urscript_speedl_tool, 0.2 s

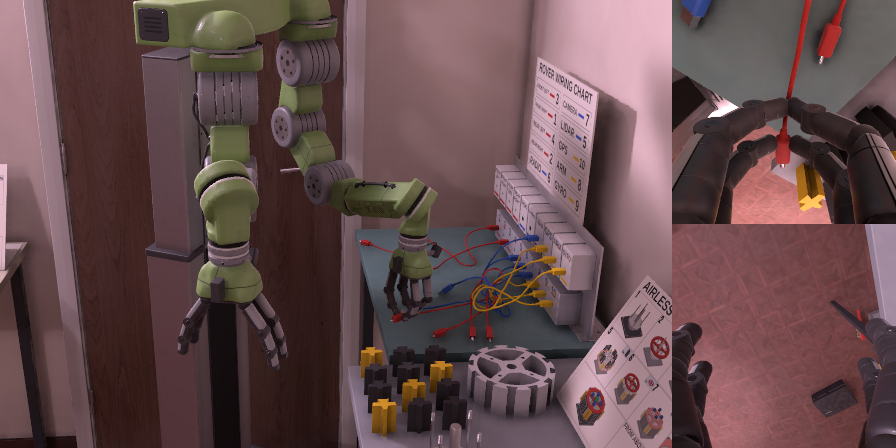R -152 654 1141, 0 100 0, 96 0 -29, 126, tips 18 -74 147, 18 74 147, -18 74 147, -18 -74 147. L 162 851 1652, -3 100 -3, 65 0 -76, 0, tips 18 7 145, 18 -3 144, -18 -12 146, -18 12 146. Base. Camera 918, 0 37 93, 100 -1 0

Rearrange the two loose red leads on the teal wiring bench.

speedl(in_tool([0.000, 0.000, 0.000, 0.00, 0.00, 0.00]), a=5) # right
rq_move(0) # right
set_thumb([0.000, 0.000, 0.000]) # right
set_index([0.000, 0.000, 0.000]) # right
set_middle([0.000, 0.000, 0.000]) # right
set_ring([0.000, 0.000, 0.000]) # right
speedl(in_tool([-0.073, -0.008, -0.017, 0.01, -0.03, 0.02]), a=5) # left
rq_move(255) # left
set_thumb([0.000, 0.000, 0.000]) # left
set_index([0.000, 0.000, 0.000]) # left
set_middle([0.000, 0.000, 0.000]) # left
set_ring([0.000, 0.000, 0.000]) # left
set_base([0.000, 0.000, 0.00])
